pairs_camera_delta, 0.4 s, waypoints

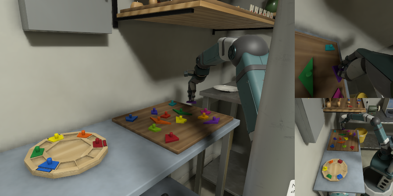R 246 0 1053, -1 97 23, -4 -23 97, 6, tips 15 36 124, 24 56 126, 6 58 125. Base. Camera 367, 1 -96 -28

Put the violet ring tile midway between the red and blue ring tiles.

position x=-105 y=+28 z=-118 rotation rx=+0.6 ry=-11.8 rz=-4.2 grip=-6 thumb thumb_x=+0 thumb_y=+4 thumb_z=-1 index index_x=-1 index_y=-1 index_z=-1 middle middle_x=+0 middle_y=-2 middle_z=-1 | base forward=+0 left=+0 turn_left=+0.0
